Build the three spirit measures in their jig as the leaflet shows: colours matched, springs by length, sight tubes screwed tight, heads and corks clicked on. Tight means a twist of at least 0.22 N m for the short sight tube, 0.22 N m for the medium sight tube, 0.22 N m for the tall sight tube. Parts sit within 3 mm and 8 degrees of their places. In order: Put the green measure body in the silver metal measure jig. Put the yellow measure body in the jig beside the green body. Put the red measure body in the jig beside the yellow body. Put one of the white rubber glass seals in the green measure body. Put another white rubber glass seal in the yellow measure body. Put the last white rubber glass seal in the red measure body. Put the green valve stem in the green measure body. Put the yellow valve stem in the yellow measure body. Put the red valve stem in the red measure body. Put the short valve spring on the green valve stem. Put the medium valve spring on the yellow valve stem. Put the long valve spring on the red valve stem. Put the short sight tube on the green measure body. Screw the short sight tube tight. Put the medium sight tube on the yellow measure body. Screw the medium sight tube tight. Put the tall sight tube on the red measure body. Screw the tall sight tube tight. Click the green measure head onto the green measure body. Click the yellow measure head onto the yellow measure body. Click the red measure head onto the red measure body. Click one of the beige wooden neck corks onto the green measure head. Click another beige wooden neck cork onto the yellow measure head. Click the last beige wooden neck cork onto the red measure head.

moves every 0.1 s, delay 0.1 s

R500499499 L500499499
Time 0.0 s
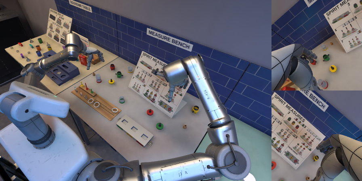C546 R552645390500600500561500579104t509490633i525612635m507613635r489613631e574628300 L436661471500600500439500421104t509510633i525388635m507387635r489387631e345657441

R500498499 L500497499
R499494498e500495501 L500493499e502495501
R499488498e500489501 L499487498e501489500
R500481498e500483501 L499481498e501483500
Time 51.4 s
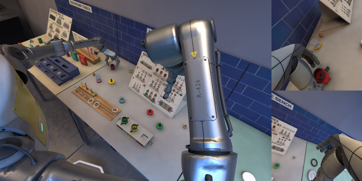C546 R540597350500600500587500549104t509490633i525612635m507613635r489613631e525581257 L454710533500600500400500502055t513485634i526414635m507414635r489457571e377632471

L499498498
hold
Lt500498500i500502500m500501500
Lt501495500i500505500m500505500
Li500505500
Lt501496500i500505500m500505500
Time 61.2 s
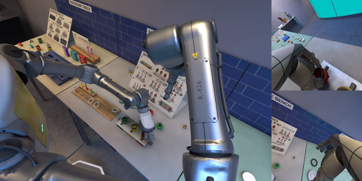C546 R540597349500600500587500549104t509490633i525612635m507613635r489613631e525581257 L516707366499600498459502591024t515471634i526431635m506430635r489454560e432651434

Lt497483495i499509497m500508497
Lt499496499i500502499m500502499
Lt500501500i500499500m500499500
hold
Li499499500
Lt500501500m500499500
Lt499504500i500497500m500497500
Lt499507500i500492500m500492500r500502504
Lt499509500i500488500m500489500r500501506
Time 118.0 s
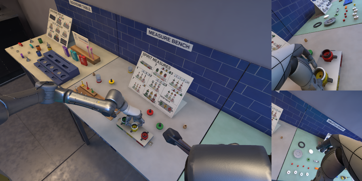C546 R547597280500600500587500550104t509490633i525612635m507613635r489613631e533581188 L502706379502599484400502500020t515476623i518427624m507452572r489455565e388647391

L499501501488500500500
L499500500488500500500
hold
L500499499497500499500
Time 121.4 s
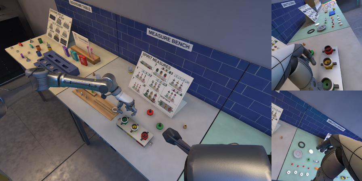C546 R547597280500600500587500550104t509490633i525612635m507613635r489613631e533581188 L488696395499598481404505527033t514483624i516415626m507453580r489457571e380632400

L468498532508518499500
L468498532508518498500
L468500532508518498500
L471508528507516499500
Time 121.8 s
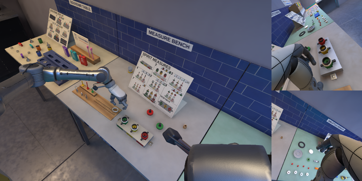C546 R547597280500600500587500550104t509490633i525612635m507613635r489613631e533581188 L476696409499600492414503551033t514483624i516415626m507453580r489457571e375627402

L477517522506513499500
L486523513504507500500
L495522504
L499514499
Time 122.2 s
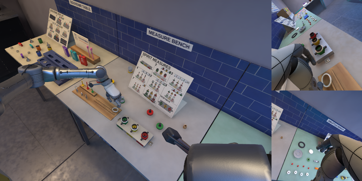C546 R547597280500600500587500550104t509490633i525612635m507613635r489613631e533581188 L468703418500600499423501563033t514483624i516415626m507453580r489457571e374628401

hold
hold
hold
hold
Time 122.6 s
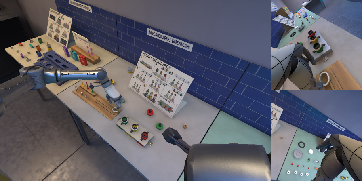C546 R547597280500600500587500550104t509490633i525612635m507613635r489613631e533581188 L468706417500600500422500563033t514483624i516415626m507453580r489457571e375630401

L500499499500501500500
L500503500e507501500
L501511501e510505498
L502517502e512510496
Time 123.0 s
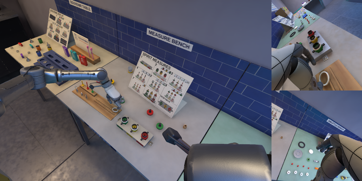C546 R547597280500600500587500550104t509490633i525612635m507613635r489613631e533581188 L468707418500600500423500564033t514483624i516415626m507453580r489457571e375630401

L501520501e513512495
L500520500
L499518499
L499512498
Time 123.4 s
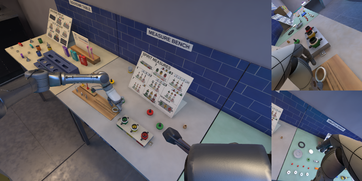C546 R547597280500600500587500550104t509490633i525612635m507613635r489613631e533581188 L469716419500600499423500564033t514483624i516415626m507453580r489457571e379634399

L499505499
hold
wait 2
Lt501498498i500504498
Lt501496498i500505498
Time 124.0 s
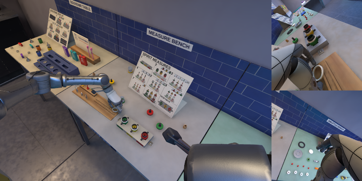C546 R547597280500600500587500550104t509490633i525612635m507613635r489613631e533581188 L469718419500600500423500564033t514483624i516415626m507453580r489457571e380636398

hold
Li500503500
Lt501498500i501505500
Li501505500
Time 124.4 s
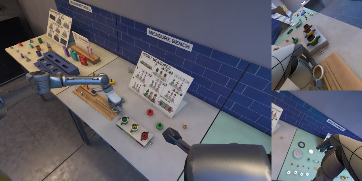C546 R547597280500600500587500550104t509490633i525612635m507613635r489613631e533581188 L469718419500600500423500564026t515479622i517420624m507453580r489457571e380636398

Lt501498500i501506500
Lt500499500i500501499
Lt500498500i500503499r500500499
Lt500495499i500505498m500500497r500500497
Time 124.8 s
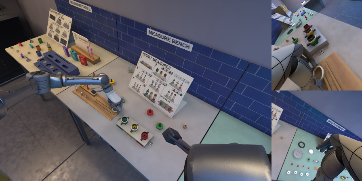C546 R547597280500600500587500550104t509490633i525612635m507613635r489613631e533581188 L469718419500600500423500564023t515478622i517425624m507453580r489457571e380636398

Lt500495499
Lt500495499i501505499m500500496r500500497
Lm500500497r500500497
Li501505499m500500497r500500497
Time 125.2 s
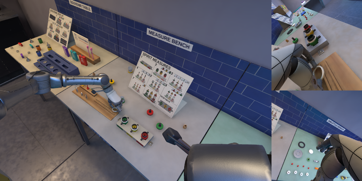C546 R547597280500600500587500550104t509490633i525612635m507613635r489613631e533581188 L469718419500600500423500564022t515477622i517426623m507453577r489456568e380636398

L500496499t500497500i500503499m500500497r500499497
L500490499t500497500
L499485499
L499483499t500497499r500500501
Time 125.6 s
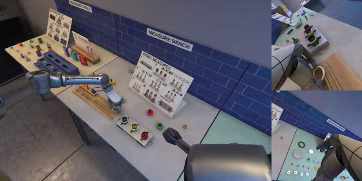C546 R547597280500600500587500550104t509490633i525612635m507613635r489613631e533581188 L469717419500600500423500564021t515477622i517426623m507453573r489456564e380636398

L499487498
L500493498
hold
hold
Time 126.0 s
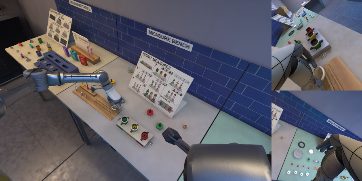C546 R547597280500600500587500550104t509490633i525612635m507613635r489613631e533581188 L469712418500600500423500564021t515477622i517426623m507453573r489456565e378633399

hold
L500486498
L501473496500499500500
L508462490501497499500
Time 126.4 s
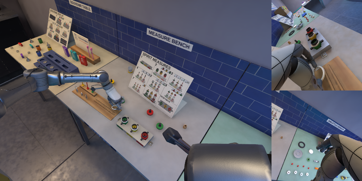C546 R547597280500600500587500550104t509490633i525612635m507613635r489613631e533581188 L469711418500600500423500564021t515477622i517426623m507453573r489456565e378633400

L515460481502496499500
L526467471504494499500
L533479463504492499500t500496499i500504499e510496502
L539490457505490499500t500495499r500499499e517504499
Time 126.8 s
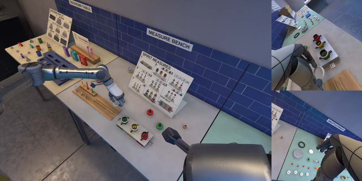C546 R547597280500600500587500550104t509490633i525612635m507613635r489613631e533581188 L475696412500600503419498559021t515477622i517426623m507453573r489456565e375626402

L539496456505490498500t500495499i501504499m500500499r500499498
L539498455505490498500t500494499i501505499m500499498r500499498
L539499456505490498500t500494499i501506498m500499497r500499498
L540499456506490497500t500496500i501505499r500499498
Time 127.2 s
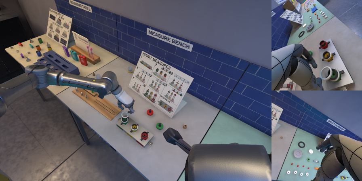C546 R547597280500600500587500550104t509490633i525612635m507613635r489613631e533581188 L491694395501600510412496547016t516473621i518430622m507452571r489455563e382630401

L539500456506491497500t500501501i500499501m500501510r500502508
L539500456506491498500t500498501i500501502r500503509
L538502458506490498500t501497501i500502502
L532511465505492498500i500504501
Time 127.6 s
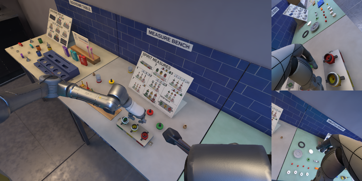C546 R547597280500600500587500550104t509490633i525612635m507613635r489613631e533581188 L507693378501598517406495534012t516471622i519432623m507453578r489456569e397641394

L522522473504494499500t501495500i500505500
L511526485t501495500i501505500
L503524494t501495500i501505500
L499515500t501495500i501505500
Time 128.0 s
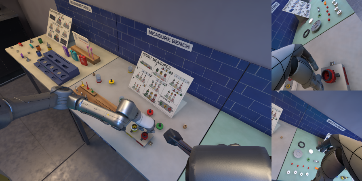C546 R547597280500600500587500550104t509490633i525612635m507613635r489613631e533581188 L518700366501597522403495525003t517465622i519438624m507453580r489457571e408650384

L498506501t501495500i500505500
Lt501495500i500504499
Lt501495500
Lt500501500i499496500
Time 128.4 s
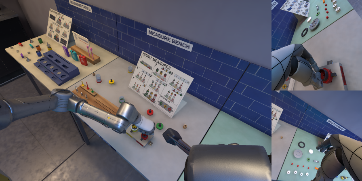C546 R547597280500600500587500550104t509490633i525612635m507613635r489613631e533581188 L518704366501597523403495525000t518459622i520443624m507453580r489457571e407652383

Lt499505500i499493500
Lt499508500i499490500
Lt499510500i499489500
Lt498511500i498489500
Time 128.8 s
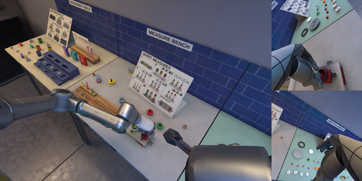C546 R547597280500600500587500550104t509490633i525612635m507613635r489613631e533581188 L518704366501597523403495525001t518462622i519437624m507453580r489457571e407652383

Lt498511500i498489500
Lt498511500i498490500
Lt498511502i499490502
Lt498510504i499491504
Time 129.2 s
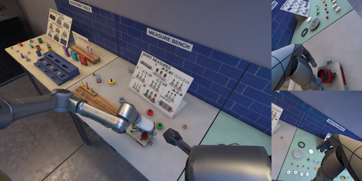C546 R547597280500600500587500550104t509490633i525612635m507613635r489613631e533581188 L518704366501597523403495525022t515476622i517422624m507453580r489457571e407652383

Lt499506503i500494503
hold
hold
L499497499
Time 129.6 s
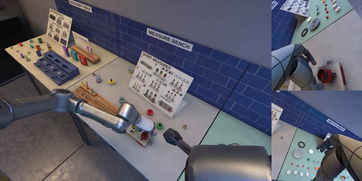C546 R547597280500600500587500550104t509490633i525612635m507613635r489613631e533581188 L518704366501597523403495525035t514485626i516413627m507453580r489457571e407652383

L499488500
L498476501500499500500
L491467507498498500500
L482467514497496500500
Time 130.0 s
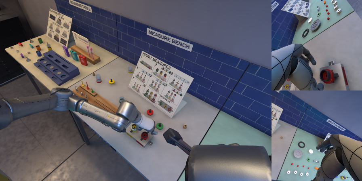C546 R547597280500600500587500550104t509490633i525612635m507613635r489613631e533581188 L518700366501597523403495525036t514485626i516413627m507453580r489457571e408651384

L469478525495494499500
L460491533493492499500
L454499538491491500500
L454501539491490500500
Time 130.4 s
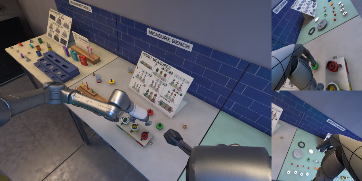C546 R547597280500600500587500550104t509490633i525612635m507613635r489613631e533581188 L507691375501599516402498517036t514485626i516413627m507453580r489457571e396646391

L456501538492490499500
L458501535492491499500
L466500527494493500500
L476500519496495500500
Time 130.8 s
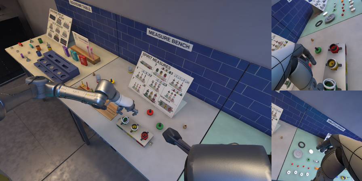C546 R547597280500600500587500550104t509490633i525612635m507613635r489613631e533581188 L489691391501600504400500504036t514485626i516413627m507453580r489457571e375641395

L488500509
hold
L499499499500500501500
hold
